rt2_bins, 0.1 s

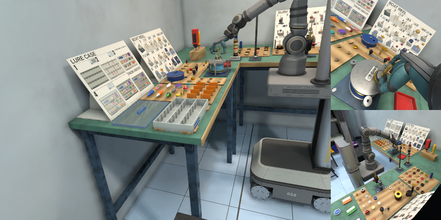R 460 31 906, 4 29 -96, 100 -1 4, 21, tips 14 16 90, 14 62 91, 5 37 62. Base. Camera 167 1428 1223, 40 -82 -42, -91 -39 -11

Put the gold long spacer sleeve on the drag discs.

0 135 130 139 125 129 120 190 128 128 128 128 128 128 128 128 128 128 128 128
